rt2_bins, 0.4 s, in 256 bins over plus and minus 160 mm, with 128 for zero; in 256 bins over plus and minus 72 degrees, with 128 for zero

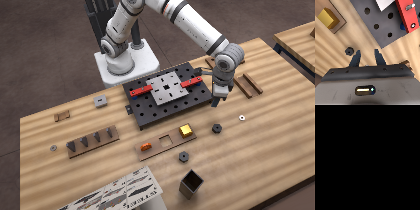R 574 280 882, 0 -1 -100, -86 51 0, 42. Base. Camera 909 -76 1522, -53 17 -83, 38 92 -5

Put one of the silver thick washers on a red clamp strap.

0 178 194 112 128 128 112 158 128 128 128
